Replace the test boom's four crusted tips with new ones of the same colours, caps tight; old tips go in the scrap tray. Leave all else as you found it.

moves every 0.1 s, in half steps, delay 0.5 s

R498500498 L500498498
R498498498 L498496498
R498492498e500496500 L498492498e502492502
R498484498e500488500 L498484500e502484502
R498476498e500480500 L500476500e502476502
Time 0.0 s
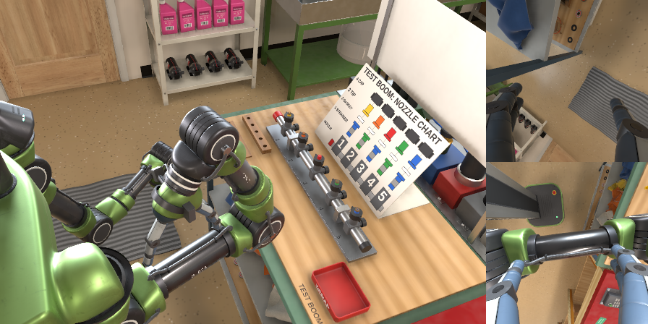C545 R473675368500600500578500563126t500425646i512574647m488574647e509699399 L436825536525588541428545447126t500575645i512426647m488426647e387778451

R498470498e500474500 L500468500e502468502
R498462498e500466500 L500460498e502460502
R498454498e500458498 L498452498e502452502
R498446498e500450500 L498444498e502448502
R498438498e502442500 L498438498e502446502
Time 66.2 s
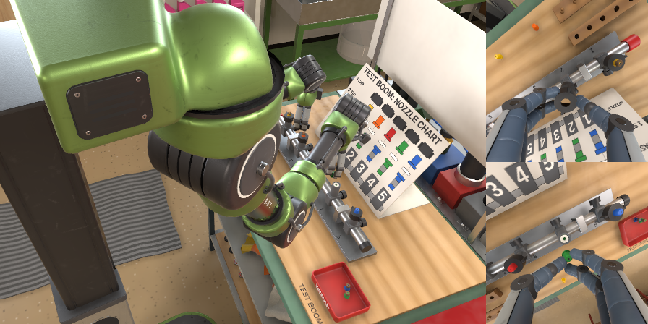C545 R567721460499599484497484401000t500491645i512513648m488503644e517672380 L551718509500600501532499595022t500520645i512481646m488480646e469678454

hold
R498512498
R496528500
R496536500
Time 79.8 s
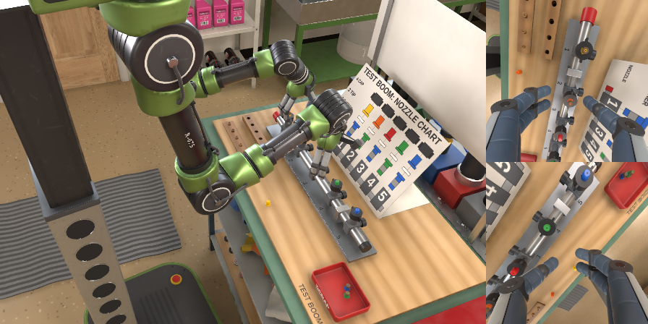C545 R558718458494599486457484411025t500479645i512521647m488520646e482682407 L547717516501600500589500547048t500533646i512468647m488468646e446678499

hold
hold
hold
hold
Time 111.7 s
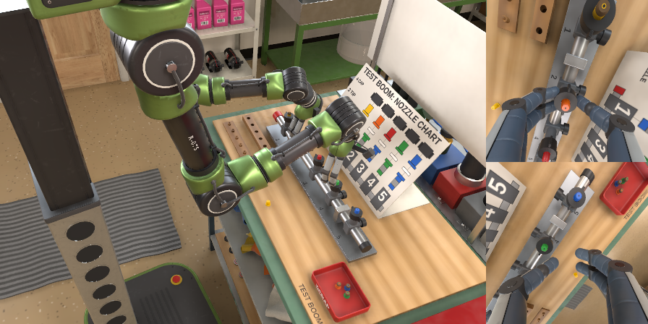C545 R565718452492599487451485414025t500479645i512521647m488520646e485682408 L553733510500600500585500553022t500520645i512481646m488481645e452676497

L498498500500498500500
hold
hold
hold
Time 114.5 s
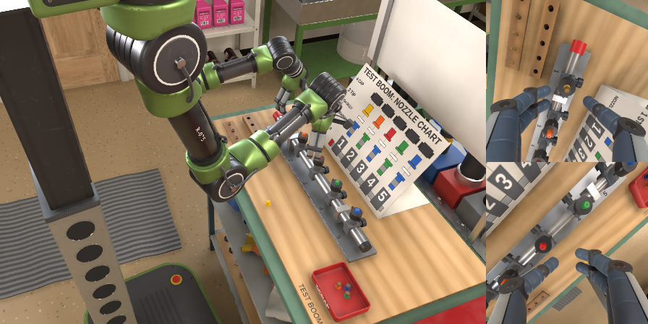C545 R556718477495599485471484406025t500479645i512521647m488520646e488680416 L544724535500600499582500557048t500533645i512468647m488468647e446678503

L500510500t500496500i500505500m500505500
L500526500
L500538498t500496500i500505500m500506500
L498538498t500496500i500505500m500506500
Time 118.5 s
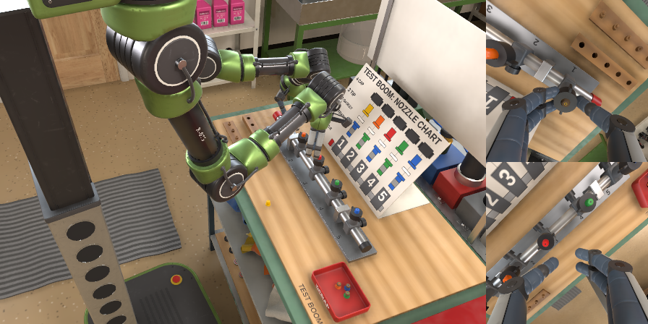C545 R555718478495599485472485405025t500479645i512521647m488520646e488680416 L543731536500600500423500564022t500520644i512480646m488481647e473662507

L488430519500544500500
L478450542500546500500
R496500502 L468472565500546500500
R494500518500496500500 L461490583500548502500
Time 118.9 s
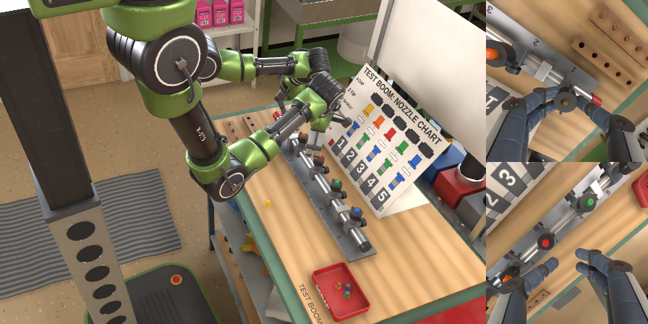C545 R555718478495599485472485405025t500479645i512521647m488520646e488680416 L543731536500600500424500565022t500520644i512480646m488481647e472662507

R489500539500494500500 L460496591502548500500
R482498571500488500500 L460498593502548500500
R476500596500484500500 L460498591502548500500
R472498614500482498500 L460498591500548500500
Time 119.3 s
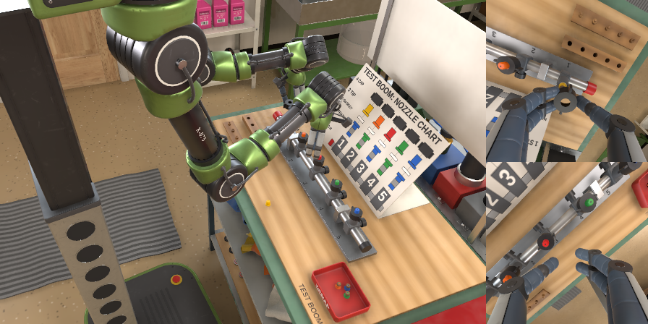C545 R555718478495599485472485405025t500479645i512521647m488520646e488680416 L542720539500600500442500582022t500520644i512480646m488481647e467666507

R469500622500480500500 L458498591500548498500
R469500624502480500500 L458498591500548498500
R469500624502480500500 L458498589502546498500
R469498624502480500500 L463496583502544500500
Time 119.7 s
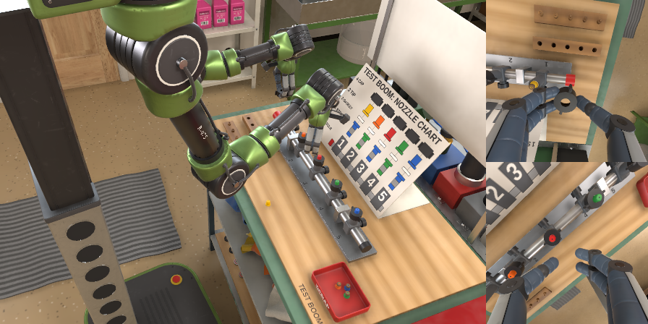C545 R554718483495599485475484404025t500479645i512521647m488520646e489679419 L536719554500600500467500595022t500520644i512480646m488481647e460670510

R469500622502480500500 L467496573502538500500
R470502618502480500500 L478496550502526498500
R472508608502482498500
R479516580502486498500
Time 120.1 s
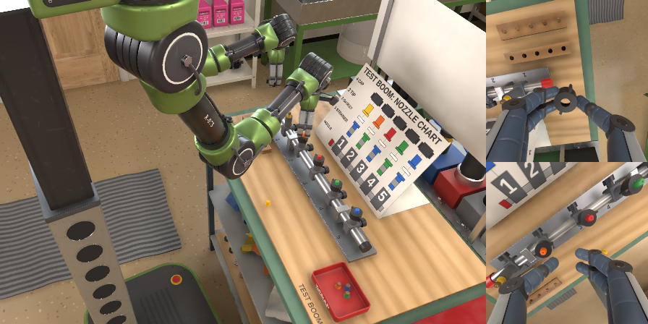C545 R550718503497599484486484402025t500479645i512521647m488520646e493674430 L530719569500600499495501600022t500520644i512480646m488481647e453673514

R485524553
R492520523502496500500
hold
hold
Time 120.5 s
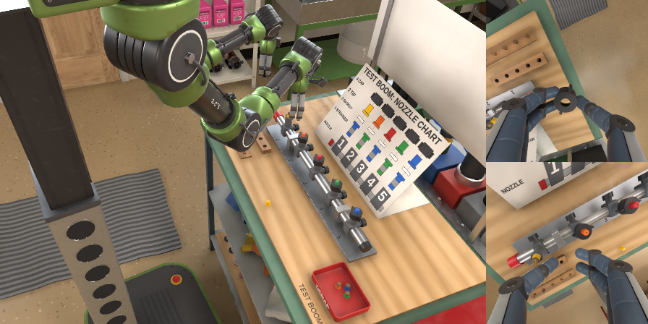C545 R545719525499599484498484401025t500479645i512521647m488520646e496666444 L524718583500600500518500598022t500520644i512480646m488481647e449674518

hold
hold
hold
hold
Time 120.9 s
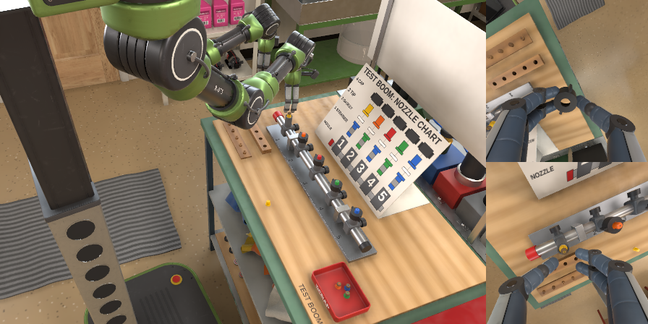C545 R542723536500599484504484401025t500479645i512521647m488520646e498659453 L524718584500600500520500598022t500520644i512480646m488481647e448674518

R500498496 L500498496
R501498494 L501498494
hold
hold
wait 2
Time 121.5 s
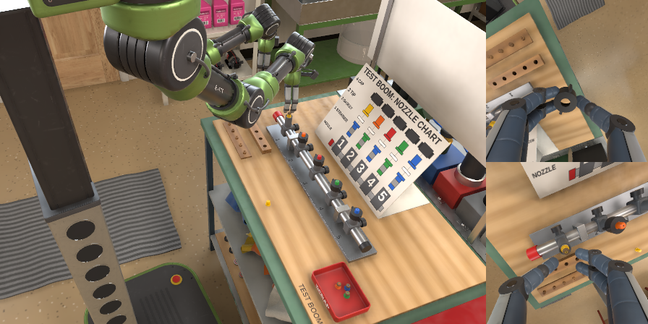C545 R542723537500599484504484401025t500479645i512521647m488520646e498659453 L524718584500600500520500598022t500520644i512480646m488481647e448674518

R498514496t500504500i500495500m500496500
R498528496
R498534496t500504500i500494499m500496500
R500526496t500504500i500494499m500495500
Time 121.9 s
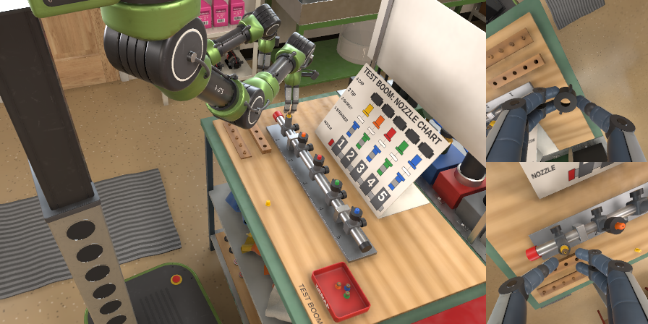C545 R542723536500599484504484401025t500479645i512521647m488520646e498659453 L524719583500600500520500598022t500520644i512480646m488481647e448674518

R500516496t500504500i500495500 Lt500477490m500522490
R498508496t500504500i500496500m500495500
Rt500504500i500496500m500495500
R498500496t500504500i500495500m500495500
Rt500499500i500501500m500495500
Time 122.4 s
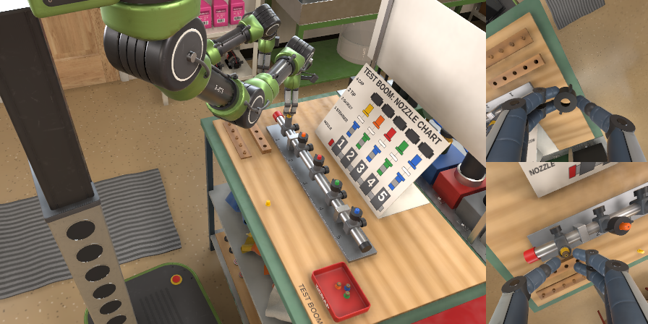C545 R542727536500599484504484401017t500483645i512516647m488517646e498659453 L524719583500600500520500598022t500520644i512480646m488481647e448674518

Ri500501500m500495500
Rt500501500i500498499m500500499
Rt500505499i500495499m500499499
Rt500508497i500492497m500497498
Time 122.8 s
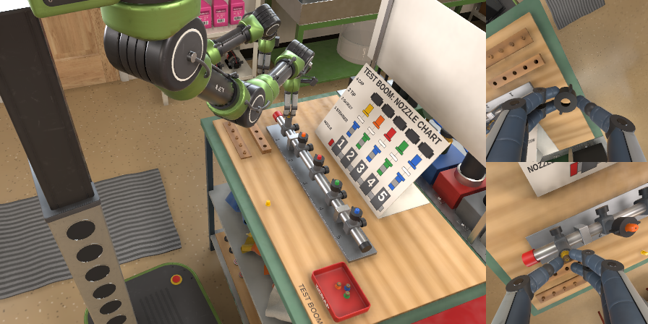C545 R542729536500599484504484401007t500487645i512511647m488511646e498658454 L524719583500600500520500598022t500520644i512480646m488481646e448674518

R498496498t500509496i500492497m500495498
R498482498
R499462494t500508497m500498499
R502446478500498500500t500506498i500492497
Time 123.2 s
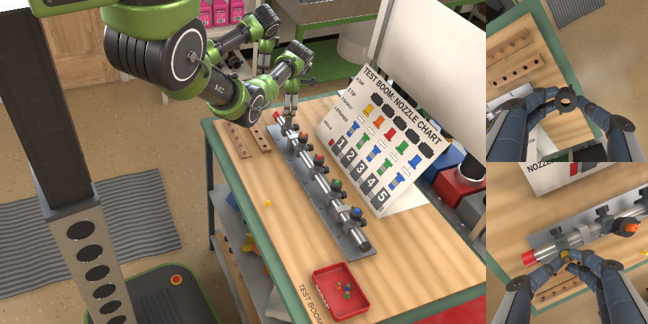C545 R542729536500599484504484401006t500486645i512512647m488506646e498658454 L524719583500600500520500598022t500520644i512480646m488481646e448674518

R504440456t500504498m500501500
R509456422500494500500t500503499i500492497m500502501
R513478393500494500500t500504498m500501500
R517496371500492500500t500506498i500491497
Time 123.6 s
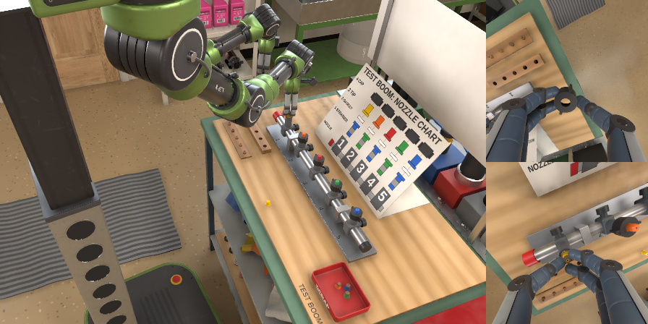C545 R542729536500599484504484401000t500489644i512511647m488503644e498658454 L524719583500600500520500598022t500520644i512480646m488481646e448674518

R518502363500492500500m500499500
R518504361498490500500
R518506361498490500500
R518506361498490500500
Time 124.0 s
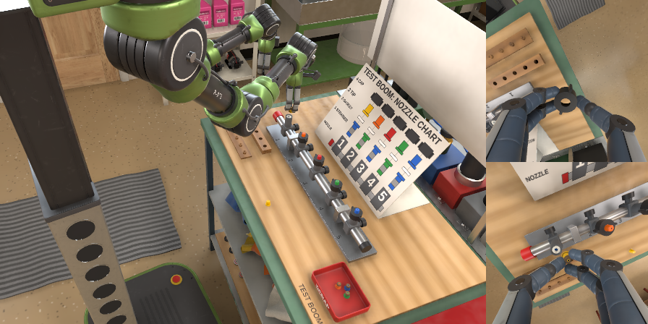C545 R543720531501599485506485401000t500489644i512511647m488503644e497663448 L524719583500600500520500598022t500520644i512480646m488481646e448674518

R518506361498492502500
R518504361498492502500
R518506361498492500500
R518508363500490500500
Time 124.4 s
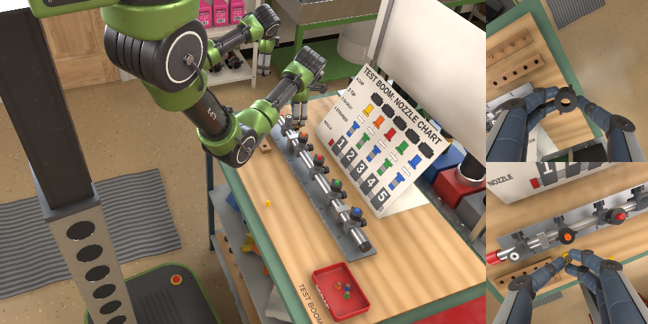C545 R546720509502599485510485402000t500490645i512511647m488503644e493673433 L524718583500600500520500598022t500520644i512480646m488481646e448674518

R516510363500490500500
R516514363498490500500
R516520363498492500500
R518528365498492500500
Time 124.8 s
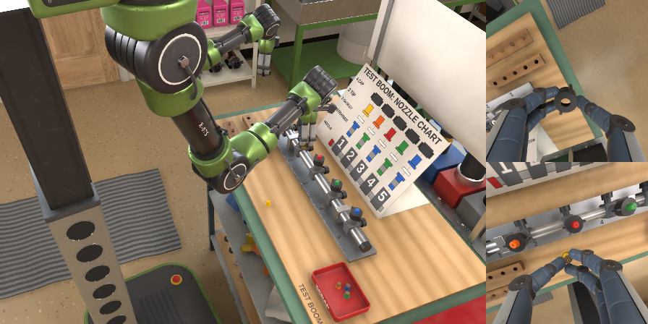C545 R550721486502599485516485402000t500490645i512511647m488503644e488679419 L524719583500600500520500598022t500520644i512480646m488481646e448674518

R518532367498492500500i500490496
R517536369498490500500
R515540369498490500500
R515540369498490500500
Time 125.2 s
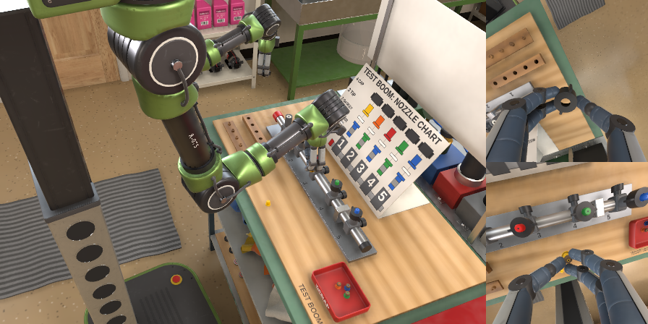C545 R553722463503599486521485403000t500490645i512511647m488503644e483682409 L524718583500600500520500598022t500520644i512480646m488481646e448674518

R515540369498492500500
R517540371498492500500
R517540371498492500500
R517540371498490500500
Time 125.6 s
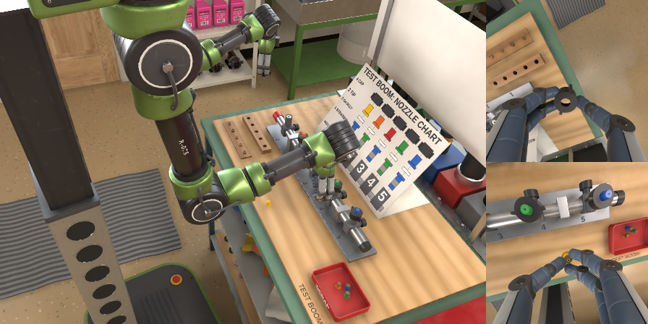C545 R556728440504599486526485405000t500490645i512511647m488503644e478683402 L524718583500600500520500598022t500520644i512480646m488481646e448674518

R517540371498490500500
R515540375498492500500
R514536385500492500500
R510528407
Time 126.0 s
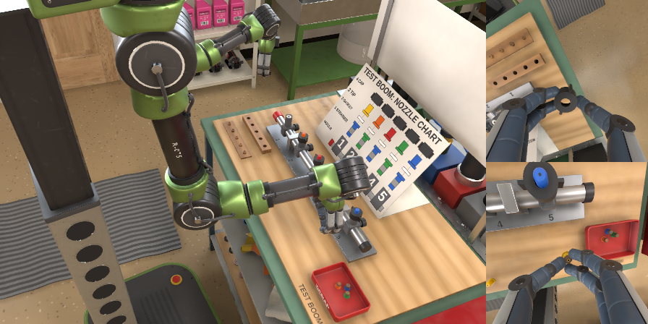C545 R559735418505599486531485406000t500490645i512511647m488503644e476684399 L524718583500600500520500598022t500520644i512480646m488481646e448674518

R508520430498496500500
R503510460
R500504482498498500500t500502499i500491496m500502500
Rt500501500i500493497m500503501
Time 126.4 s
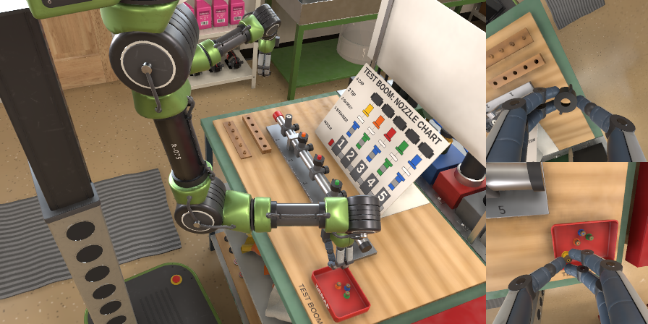C545 R562742397506599486536485408000t500490645i512511647m488503644e480683396 L524718583500600500520500598022t500520644i512480646m488481646e448674518

R498498500t500501500
Ri500494498
Ri500495498
hold
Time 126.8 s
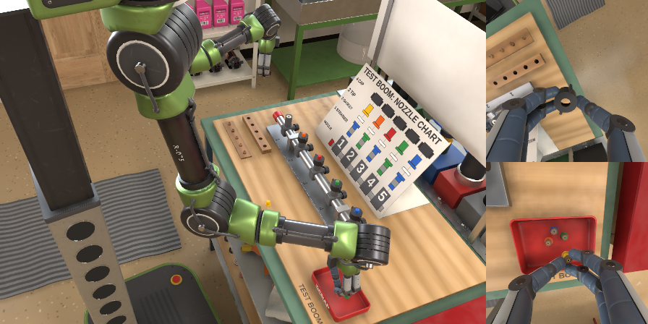C545 R564746383506599486539485409000t500490645i512511647m488503644e484682394 L524718583500600501520499598022t500520644i512480646m488481646e448674518

hold
R498498502
hold
hold
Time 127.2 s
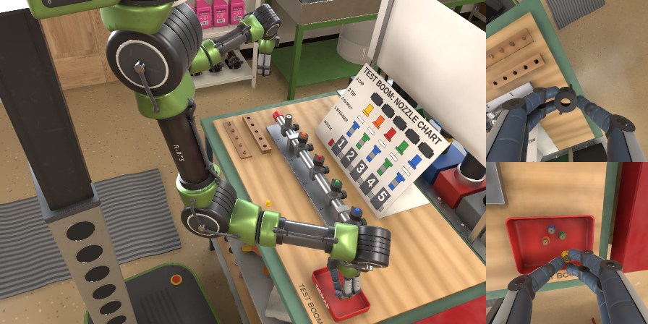C545 R564746383506599486539485409003t500488646i512510646m488505645e484682393 L524718583500600500520499598022t500520644i512480646m488481646e448674518

hold
R498518500
R496536500
R496544500
R496538500
R498528500
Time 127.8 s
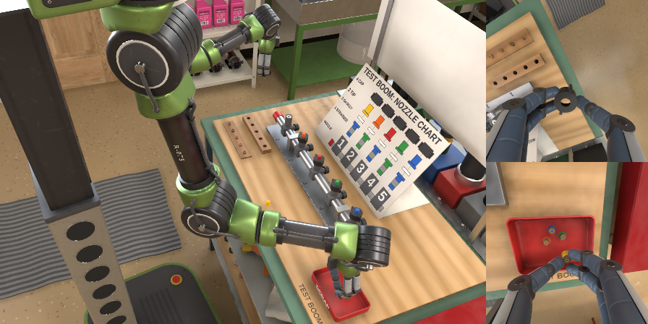C545 R564746383506599486539485409003t500488646i512510646m488505645e484682394 L524718583500600501520499598022t500520644i512480646m488481646e448674518

R498518500
R498510500
hold
hold
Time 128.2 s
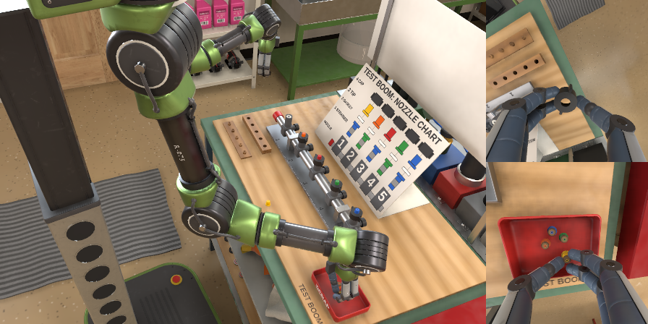C545 R564752383506599486539485409003t500488646i512510646m488505645e484682394 L524718583500600501520499598022t500520644i512480646m488481646e448674518

hold
Ri500497499
R498500500t500501500i500499500
Rt500499500i500501500m500501500
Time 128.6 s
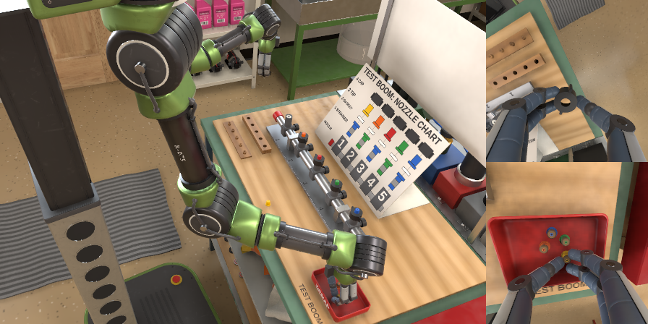C545 R564755383506599486539485409003t500488646i512510646m488505645e485682393 L524718583500600501520499598022t500520644i512480646m488481646e448674518

Rt500498500i500502500m500503500
Rt500496500i500503500m500504500
R498494500t500495500i500504500m500505500
R498476500t500493500i500508500m500511501
R498456504m500511501
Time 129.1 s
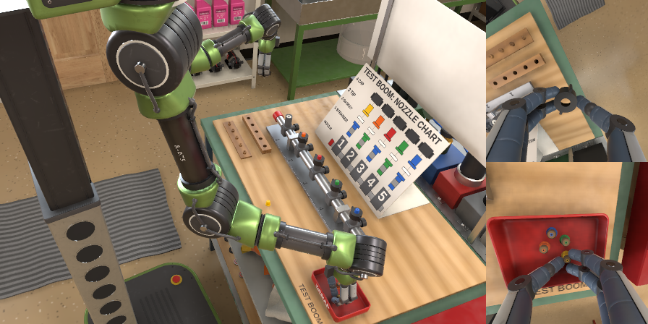C545 R564755383506599486539485409004t500487646i512511647m488505645e485682393 L524718583500600501520499598022t500520644i512480646m488481646e448674518

R491440515500504498500
R481438532500508500500
R462456563500514500500
R450476592500520500500
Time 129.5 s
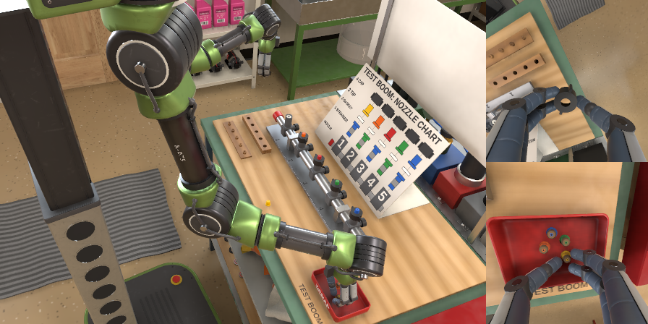C545 R564755383506599486539485409012t500483646i512514647m488510645e485682393 L524718583500600501520499598022t500520644i512480646m488481646e448674518

R438494613500524500500
R435500623500526500500
R433502625500526500500
R433502625502526500500
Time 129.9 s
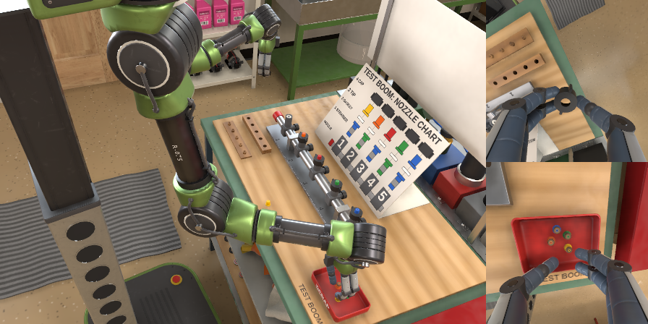C545 R563746386506599486536484408024t500479646i512520647m488519646e482683394 L524718583500600501520499598022t500520644i512480646m488481646e448674518

R433502625502526500500
R433502625502526500500
R433502625502526498500
R433504625502526498500
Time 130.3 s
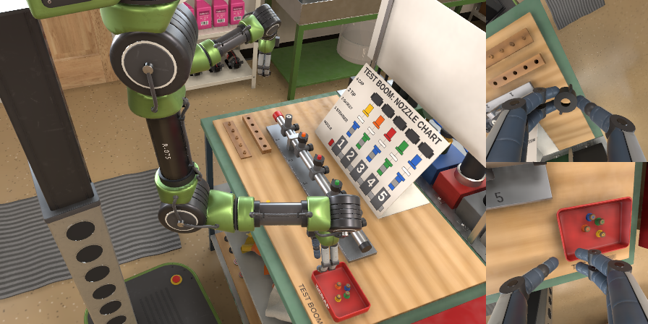C545 R553744405504599484524484404024t500479646i512520647m488520646e470684398 L524718583500600501520499598022t500520644i512480646m488481646e448674518

R433506625502528498500
R433510625504528500500
R437516619504526500500
R442520609502524500500
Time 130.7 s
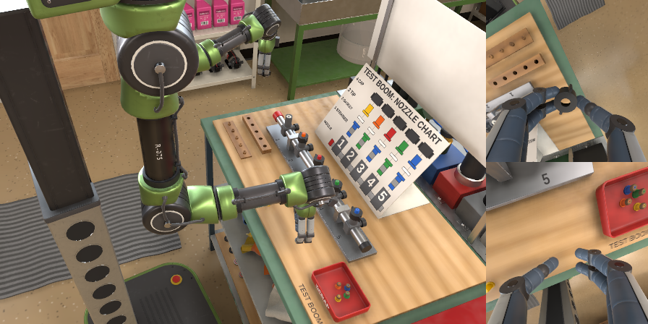C545 R542745426501599483509483402024t500479646i512520647m488520646e460684397 L524718583500600501520499598022t500520644i512480646m488481646e448674518

R454522586502518500500
R466518563502514500500
R481512534
R491504515
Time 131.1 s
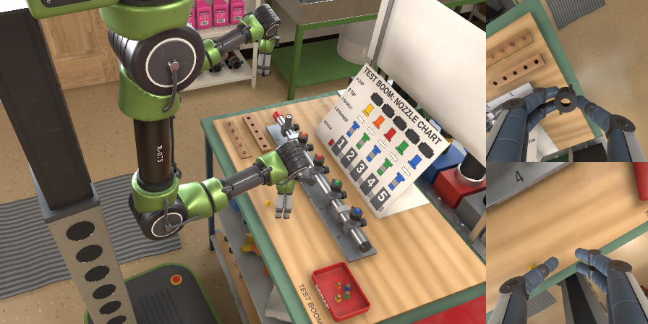C545 R531746447499599483493483402024t500479646i512520647m488520646e457684393 L524718583500600500520499598022t500520644i512480646m488481646e448674518

hold
hold
hold
hold
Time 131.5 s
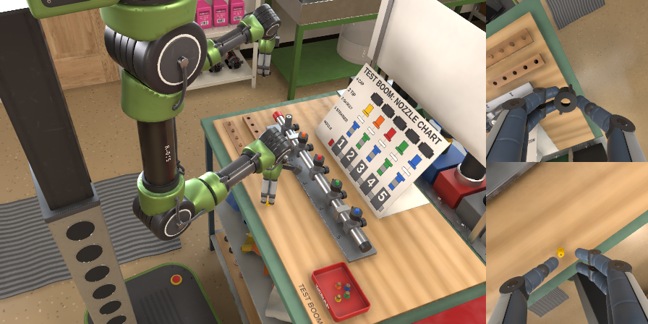C545 R523749461497599484483484403024t500479646i512520647m488520646e460684393 L524719583500600500520499598022t500520644i512480646m488481646e448674518

hold
hold
R500500498
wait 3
R498516498500500498500t500506500i500494500m500496501
R498532498
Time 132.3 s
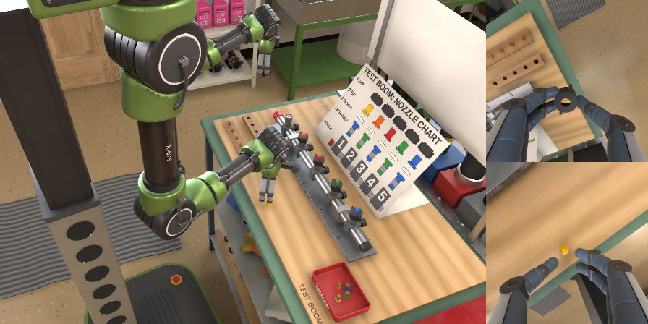C545 R523750462497599485482484403024t500479646i512520647m488520646e460684393 L524718583500600500520500598022t500520644i512480646m488481646e448674518

R498538498t500506500i500494500m500496500
R498530498t500506500i500494500m500494500
R498518498t500506500i500494500m500494500
R498510498t500506500i500494500m500495500
Rt500501500i500499500m500494500
Ri500499499m500494500
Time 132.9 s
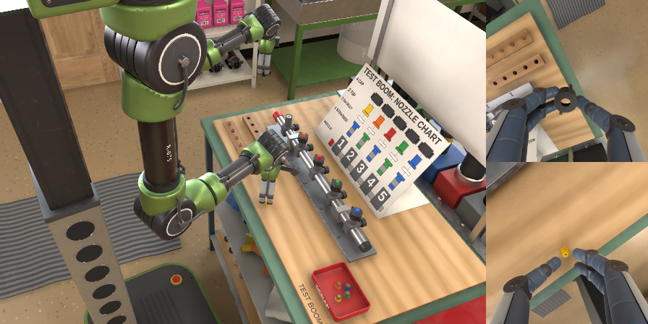C545 R523753462497599484482484403016t500483646i512516647m488517647e460684393 L524718583500600500520499598022t500520644i512480646m488481646e448674518

Rm500494500
Rt500505498i500495498m500499498
Rt500508497i500493498m500498498
Rt500511496i500490497m500497497
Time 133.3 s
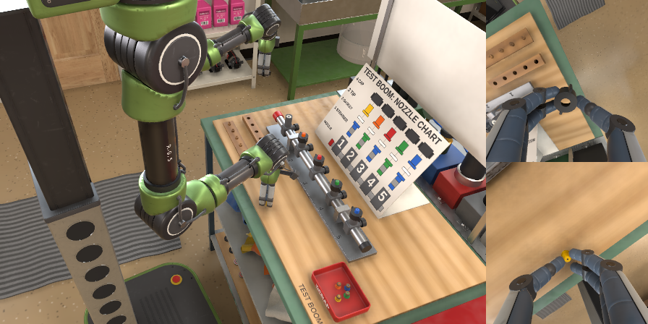C545 R523756462498599485482484403005t500489646i512512648m488511647e461684393 L524718583500600500520499598022t500520644i512480646m488481646e448674518

Rt500509496
R498498500i500489496
R498484500t500507497
R500466500
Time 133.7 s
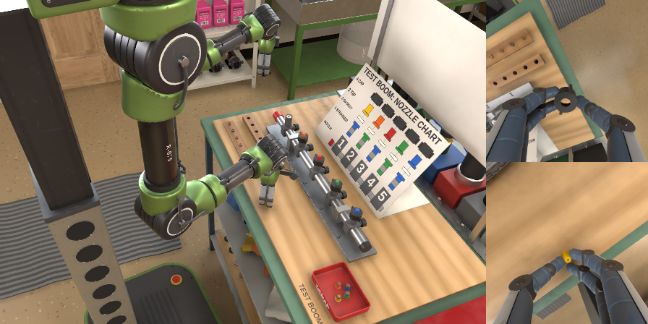C545 R523757462498599485482484403003t500489646i512512647m488506646e461684393 L524719583500600500520500598022t500520644i512480646m488481646e448674518

R501438508
R504418520500498500500
R512412549500496500500
R519416576500492500500
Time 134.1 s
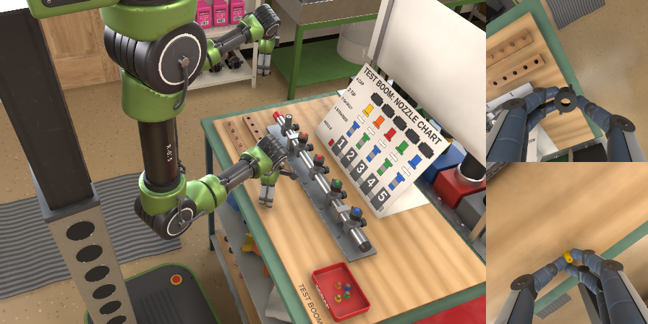C545 R523756462498599485482484403000t500492645i512513648m488503644e461684393 L524718583500600500520499598022t500520644i512480646m488481646e448674518

R524422596500490500500
R527426605500490500500
R527428607500490502500
R527430609500490502500
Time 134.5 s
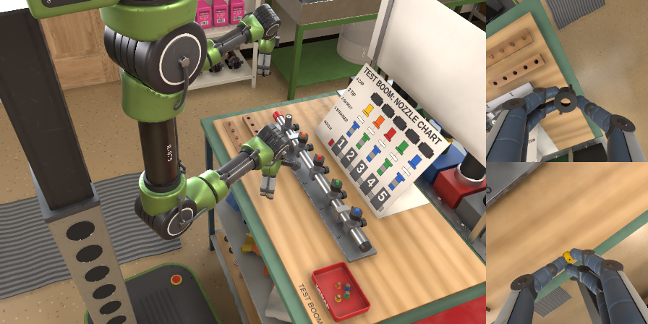C545 R523746464498599485482485403000t500492645i512513648m488503644e461684393 L524718583500600500520499598022t500520644i512480646m488481646e448674518

R526436611500490500500
R528442613500490500500
R530456617502490500500
R532468621502490500500
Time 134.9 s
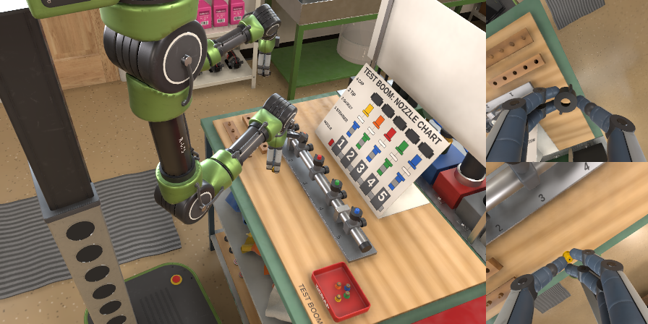C545 R528733480499599485488485402000t500492645i512513648m488503644e470684403 L524719583500600500520499598022t500520644i512480646m488481646e448674518

R531482623502488500500
R531492623502490500500t500506498i500487495
R530498617502490500500
R527500607502492498500
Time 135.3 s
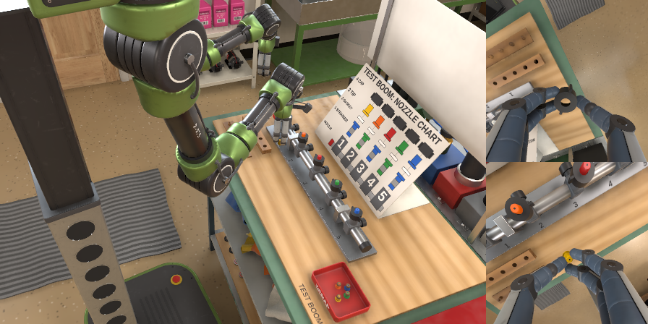C545 R533723499499599484494484402000t500492645i512513648m488503644e481680419 L524718583500600501520499598022t500520644i512480646m488481646e448674518

R521500584502492498500
R515500562
R509500533
hold
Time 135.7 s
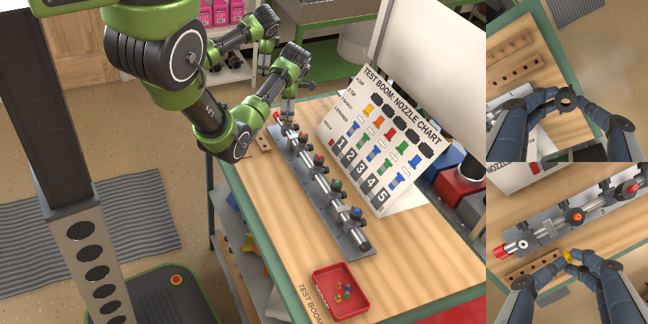C545 R538720521500599484500484401000t500491645i512512648m488503644e491672437 L524719583500600500520499598022t500520644i512480646m488481646e448674518

hold
hold
hold
R498498498
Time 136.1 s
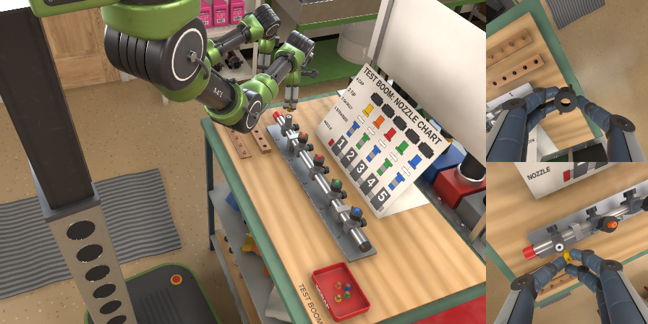C545 R542721535501599484504484401000t500491645i512512648m488503644e497661451 L524719583500600500520500598022t500520644i512480646m488481646e448674518

R498506498
R498522500
R498532500
R498534498
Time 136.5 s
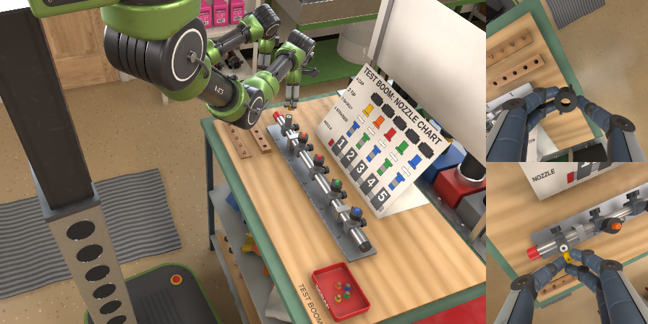C545 R542721536501599485504485401000t500491645i512512648m488503644e498659453 L524719583500600500520500598022t500520644i512480646m488481646e448674518

R498528498
R498520496
R500512498
R500508496
R500504496
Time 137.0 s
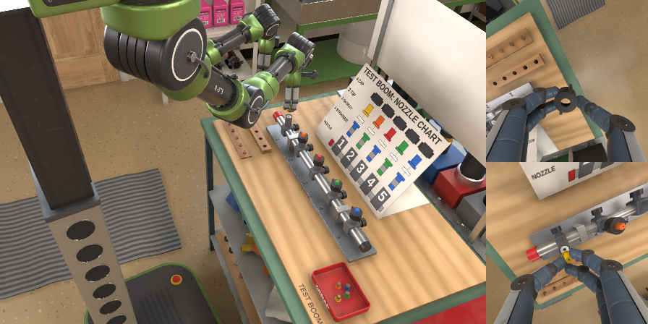C545 R542724537501599484504484401000t500491645i512512648m488503644e498659453 L524719583500600500520500598022t500520644i512480646m488481646e448674518

R498502496
hold
hold
hold
